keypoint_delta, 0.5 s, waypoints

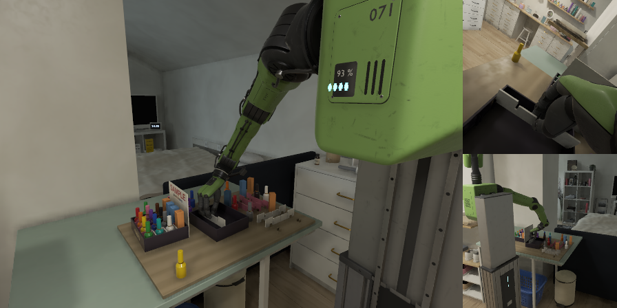R -78 422 851, -2 99 -12, -72 -10 -69, 0, tips 15 39 124, 23 54 125, 6 53 125, -10 42 59. Base. Camera 1310, 0 22 98, 100 0 0

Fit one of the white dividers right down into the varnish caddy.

R500510501503501502496500496t500504499i500498499m500498499r500500499 B500500500
